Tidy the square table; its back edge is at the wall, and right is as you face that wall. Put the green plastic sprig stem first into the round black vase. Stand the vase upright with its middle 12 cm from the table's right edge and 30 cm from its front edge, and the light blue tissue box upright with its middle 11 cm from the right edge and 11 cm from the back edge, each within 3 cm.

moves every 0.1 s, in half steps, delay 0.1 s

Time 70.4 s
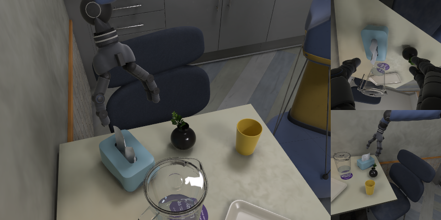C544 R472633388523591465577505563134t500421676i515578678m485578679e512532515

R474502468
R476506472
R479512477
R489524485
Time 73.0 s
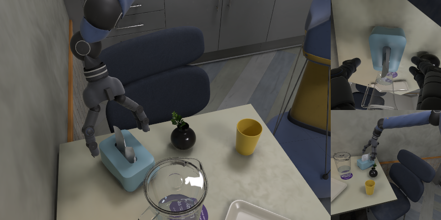C544 R464651377522591465578505563132t500422676i515576678m485577678e510541501

R503502500t500502501i500497501
R504504498t500501500i500499500
R504506498t500502501i500497501m500496501
R506506499t500499500i500501500m500499500
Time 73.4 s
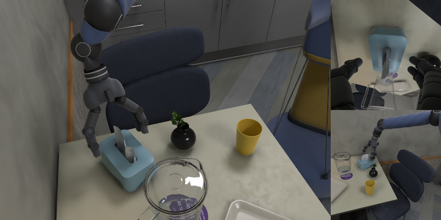C544 R464652377522591465578505563124t500426677i515572678m485573678e510542500

R506506499t500500499i500501500
R506508499t500500499
R504508498
R504508498m500501500
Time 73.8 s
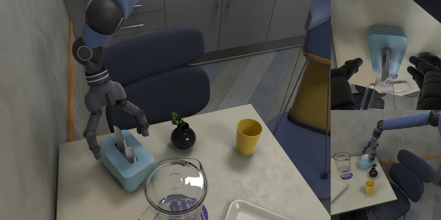C544 R465654376522591465578505563123t500426676i515572678m485572678e510543500

R504508498
R504508498e494522488
R504506498
R503506500
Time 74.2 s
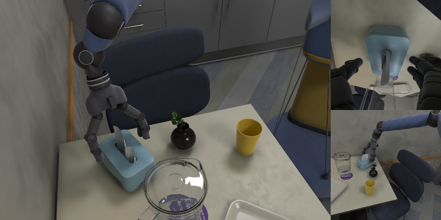C544 R465657376522591465578505563123t500426676i515572678m485572678e509545499

R504506498
R504508498
R504508498
R504508498
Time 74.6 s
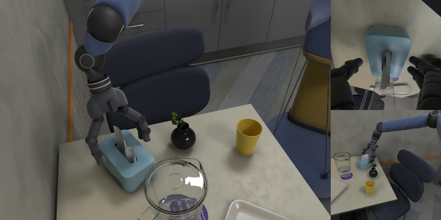C544 R465659375522591465578505563123t500426676i515572678m485572678e509546498

R504506498
R504506498
R504506498
R506508499
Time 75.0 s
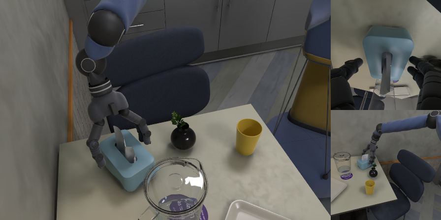C544 R465661375522591465578505563123t500426676i515572678m485572678e508547498

R506508499
R506508499
R504506498
R503506500
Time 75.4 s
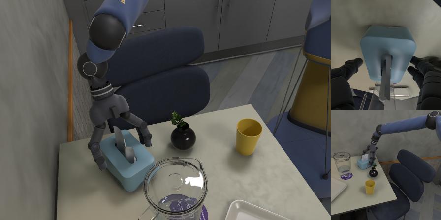C544 R466664374522591465578505563123t500426676i515572678m485572678e508549497

R503506500
hold
R503500500
hold
